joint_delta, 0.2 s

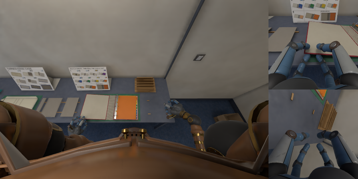R joints -21 -46 32 128 49 -48 6, 401 -329 167, 65 29 -70, 74 -44 50, 44, tips 0 -32 179, 32 0 179, 0 32 179, -32 0 179. L joints 61 -17 24 87 76 -81 29, 298 544 43, 92 -1 -38, 26 -71 65, 40, tips 0 30 179, 29 0 179, 0 -30 179, -31 -2 179. Torso joints 642. Base. Head 0 60. Camera 97 0 1011, 50 0 -87, 0 -100 0

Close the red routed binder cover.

R500500500500500500500501i500500499m500500500r500500499 L512518515437578453439499t500500500i499500500m500500500r500503500 B500500500
